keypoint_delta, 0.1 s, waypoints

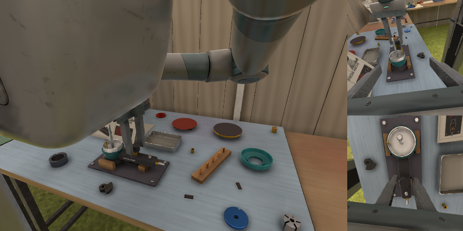R -133 342 503, 1 100 0, 57 -1 82, 41. L -349 302 554, 84 41 -35, -39 0 -92, 128. Base. Camera 431, -1 42 91, 100 2 0

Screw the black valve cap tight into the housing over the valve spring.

R500500500535499489464500510 L501499500499502500499502500 B501501500
